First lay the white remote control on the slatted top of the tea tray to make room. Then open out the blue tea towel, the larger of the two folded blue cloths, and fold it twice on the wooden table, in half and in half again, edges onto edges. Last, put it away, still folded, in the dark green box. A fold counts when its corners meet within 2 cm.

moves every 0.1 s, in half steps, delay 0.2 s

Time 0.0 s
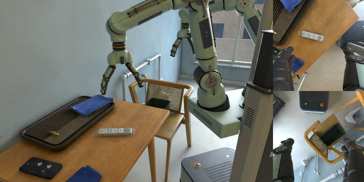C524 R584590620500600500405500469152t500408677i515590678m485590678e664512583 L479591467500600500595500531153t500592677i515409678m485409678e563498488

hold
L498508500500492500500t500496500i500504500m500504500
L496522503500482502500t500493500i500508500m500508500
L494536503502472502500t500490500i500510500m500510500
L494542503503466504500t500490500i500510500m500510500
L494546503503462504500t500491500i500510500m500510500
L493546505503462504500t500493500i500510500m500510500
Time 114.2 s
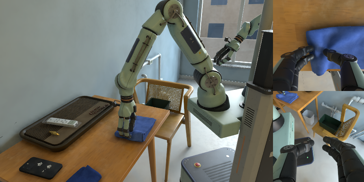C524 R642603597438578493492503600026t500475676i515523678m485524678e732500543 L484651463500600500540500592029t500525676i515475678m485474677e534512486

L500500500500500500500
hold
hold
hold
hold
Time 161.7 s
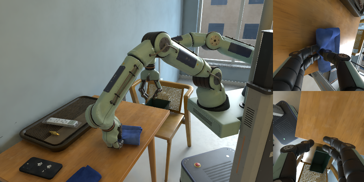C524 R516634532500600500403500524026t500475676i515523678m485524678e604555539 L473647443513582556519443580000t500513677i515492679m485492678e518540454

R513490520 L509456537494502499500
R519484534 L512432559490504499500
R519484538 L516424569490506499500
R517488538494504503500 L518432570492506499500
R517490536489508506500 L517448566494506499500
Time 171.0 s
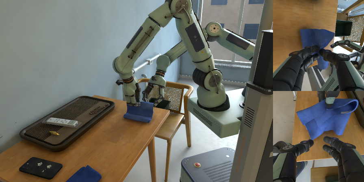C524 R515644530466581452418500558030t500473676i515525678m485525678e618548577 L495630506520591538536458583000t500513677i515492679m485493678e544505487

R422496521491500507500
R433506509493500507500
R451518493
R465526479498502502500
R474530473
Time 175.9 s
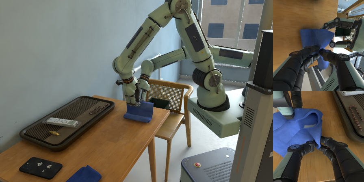C524 R489649528462575446418500558000t500489677i515508679m485507679e602576566 L494630506520591538536458583000t500513677i515492679m485493678e544506487

L499496490
L496496488
L496496488
L498498488
L498498488
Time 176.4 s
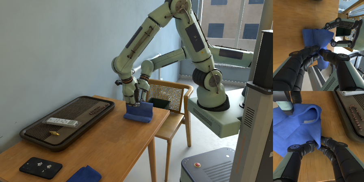C524 R489649528462575446418500558000t500489677i515508679m485507679e602576566 L493630503519591538536458583000t500513677i515492679m485493678e544506487

L496496488
L496496488
L496496488
L499498490
L499496490
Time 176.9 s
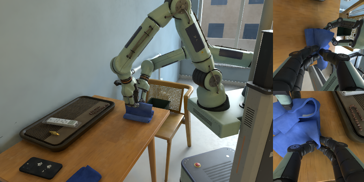C524 R489649528462575446418500558000t500489677i515508679m485507679e602576566 L493629500520591538536458583000t500513677i515492679m485493678e544506487

L497496490
L496496488
L496498488
L496496488
L498496488
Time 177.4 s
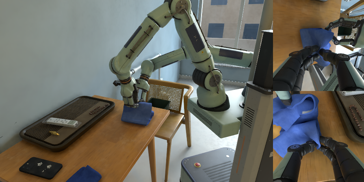C524 R489649528462575446418500558000t500489677i515508679m485507679e602576566 L492628497520591538536458583000t500513677i515492679m485493678e543506486

L498496488
L499496490
L497496490
L496496488
L496498488
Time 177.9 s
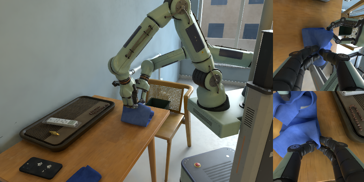C524 R489649528462575446418500558000t500489677i515508679m485507679e602576566 L491627494520591538536458583000t500513677i515492679m485493678e543507486

L496498488
L499496490
L498496488
L496496488
L496496488
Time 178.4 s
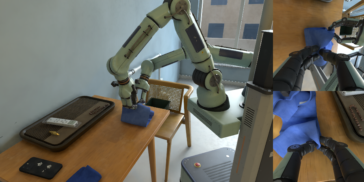C524 R489649528462575446418500558000t500489677i515508679m485507679e602576566 L490627491520591538536458583000t500513677i515492679m485493678e542507485

L497496490
L499496490
L498498488
L499498490
hold
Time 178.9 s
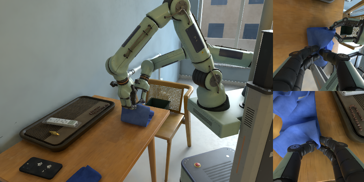C524 R489649528462575446418500558000t500489677i515508679m485507679e602576566 L489626488520591538536458583000t500513677i515492679m485493678e542507484

hold
hold
hold
hold
hold
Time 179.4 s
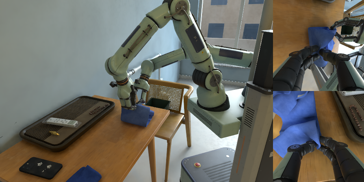C524 R489649528462575446418500558000t500489677i515508679m485507679e602576566 L489625487520591538536458583000t500513677i515492679m485493678e541507484

R501492508 L485502480502502502500
R502486518 L468504456504502499500
R502478528 L450506432506502499500
R503474534 L443508421506502499500
R501470538 L439508411506504499500
